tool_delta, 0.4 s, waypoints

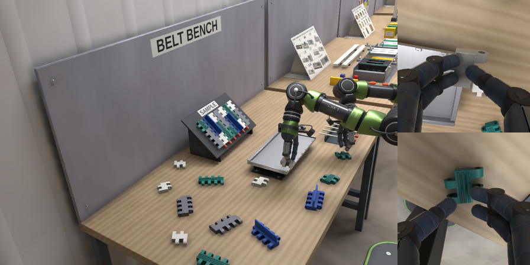R 546 765 1312, 0 100 0, -4 0 100, 16, tips 0 -17 145, 12 16 147, -12 16 147. L 280 712 1162, 0 100 -1, -50 -1 -87, 6, tips 0 10 145, 12 -13 147, -12 -13 147. Base. Camera 1641, -4 45 89, 100 8 0

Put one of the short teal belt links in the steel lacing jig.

R500500500500500500501t500500501i500500500m500500500 L479428504501500510494t500484491i500514494m500514494 B500500500
